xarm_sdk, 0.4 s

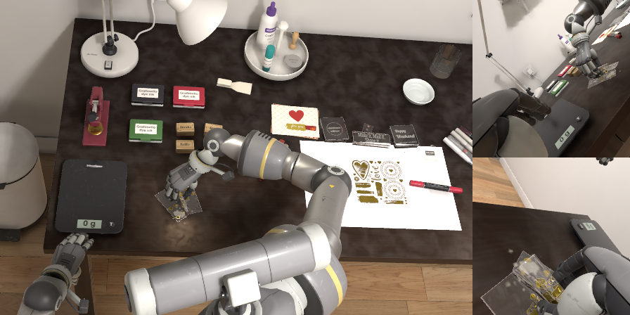R 588 -297 772, -1 2 -100, 27 96 1, 8, tips 13 32 102, 17 50 104, 4 55 104, -10 51 102, -23 52 92. L 580 41 884, 18 -33 -93, -44 82 -37, 81, tips 13 10 103, 18 -89 104, 3 -89 105, -11 -90 102, -24 -88 86. Camera -20 426 2360, 31 -48 -82, -72 -68 12
right.set_servo_cartesian([587.9, -296.7, 772.0, 179.2, -0.8, 164.4])
right.set_gripper_position(83)
right.move_thumb(13.4, 32.1, 102.4)
right.move_index(17.4, 50.1, 104.4)
right.move_middle(3.5, 55.0, 104.4)
right.move_ring(-10.3, 50.6, 102.2)
right.move_little(-23.4, 52.2, 92.0)
left.set_servo_cartesian([579.5, 40.9, 884.0, -158.1, 0.1, -151.9])
left.set_gripper_position(850)
left.move_thumb(12.6, 10.3, 103.3)
left.move_index(17.7, -89.0, 104.3)
left.move_middle(3.4, -89.5, 105.3)
left.move_ring(-10.5, -90.1, 102.1)
left.move_little(-23.6, -87.9, 85.7)

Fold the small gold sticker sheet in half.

right.set_servo_cartesian([588.1, -297.6, 772.2, 179.4, -0.9, 164.4])
right.set_gripper_position(17)
right.move_thumb(13.4, 35.1, 101.4)
right.move_index(17.4, 47.1, 103.4)
right.move_middle(3.5, 52.3, 104.4)
right.move_ring(-10.3, 48.6, 102.2)
right.move_little(-23.3, 49.9, 92.0)
left.set_servo_cartesian([579.7, 40.7, 883.5, -158.1, 0.1, -151.9])
